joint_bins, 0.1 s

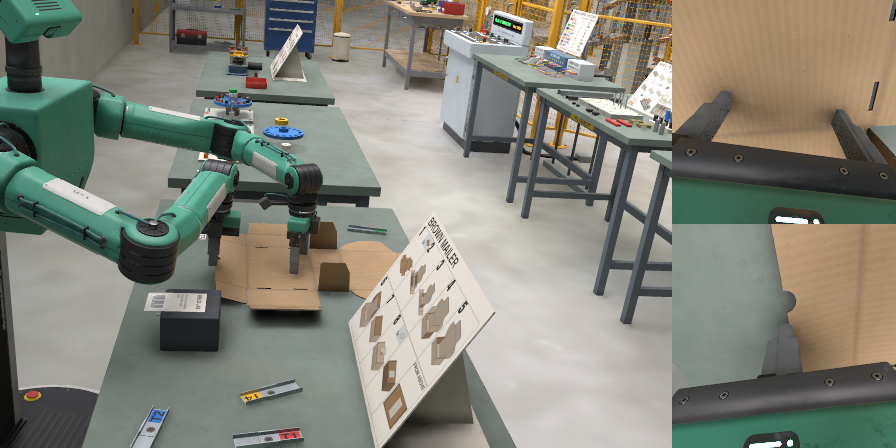R joints 77 23 -83 109 -99 97 -15, 486 -29 32, -4 -1 -100, 99 16 -4, 0. L joints 79 18 -82 74 78 -91 49, 682 62 15, 1 0 -100, 11 99 0, 110. Torso joints 581. Base. Camera 782 -1588 760, -1 93 -36, 100 4 8

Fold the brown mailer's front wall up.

131 128 129 128 125 128 128 0 128 128 128 128 128 128 128 255 128 128 128 128
